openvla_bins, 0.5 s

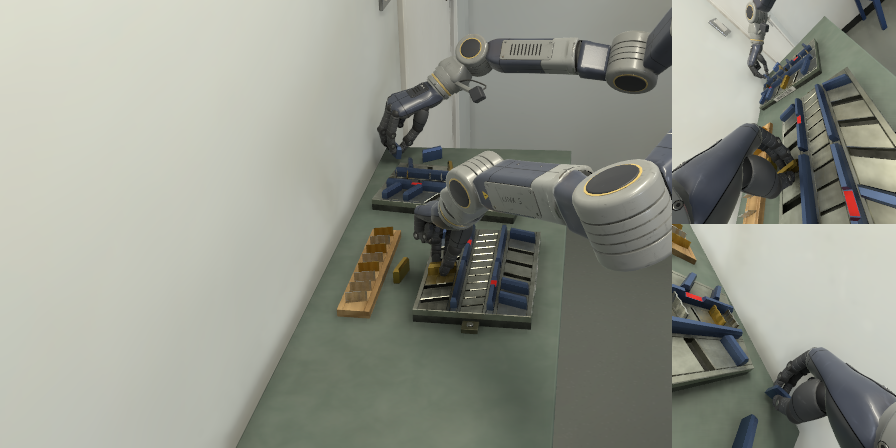R 123 -157 1894, -25 83 50, -93 -5 -37, 5, tips 15 36 124, 24 56 125, 6 56 125, -10 40 63, -21 39 57. L 166 60 1448, -12 85 52, 12 53 -84, 5, tips 14 -36 125, 24 -56 125, 7 -57 126, -10 -43 56, -22 -42 51. Base. Camera 759, -8 -89 -45

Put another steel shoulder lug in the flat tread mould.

144 107 102 128 128 128 0 128 128 128 128 127 128 128 127 128 128 128 125 128 129 125 128 128 128 128 128 128 0 128 128 128 128 128 128 128 128 128 128 128 128 128 128 128 128 128 128
